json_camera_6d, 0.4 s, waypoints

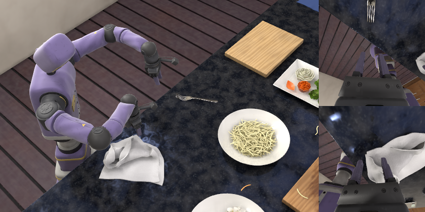R -99 97 1743, 11 63 77, 54 61 -58, 44. L -3 -120 1850, 23 67 71, -24 74 -63, 31. Camera 1440, -6 -65 -75
{"right": {"position": [-0.099, 0.097, 1.743], "rotation": [0.836, -0.475, 0.276, 0.539, 0.610, -0.581], "gripper": 0.044}, "left": {"position": [-0.003, -0.120, 1.850], "rotation": [0.944, 0.024, -0.329, -0.237, 0.744, -0.625], "gripper": 0.031}}

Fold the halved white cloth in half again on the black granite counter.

{"right": {"position": [-0.116, 0.119, 1.749], "rotation": [0.714, -0.586, 0.382, 0.692, 0.513, -0.508], "gripper": 0.036}, "left": {"position": [-0.004, -0.120, 1.850], "rotation": [0.944, 0.024, -0.329, -0.237, 0.744, -0.624], "gripper": 0.031}}
